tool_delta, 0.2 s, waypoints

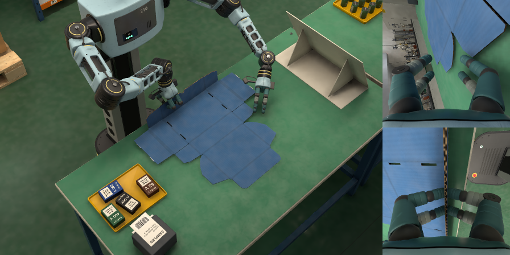R -107 1650 1370, 14 98 -14, -65 20 73, 0, tips 19 -6 108, 19 7 108, -19 7 109, -19 -6 108. L 274 1650 1359, -17 44 -88, 8 90 43, 50, tips 18 33 131, 19 -33 131, -19 -32 131, -19 33 131. Base. Camera 2500, -1 80 61, 100 1 0

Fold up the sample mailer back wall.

R500496484498502500500t500507495i500489491m500489492r500509493 L500499499500500500501t500499500i500500500m500499500r500500500 B500500500
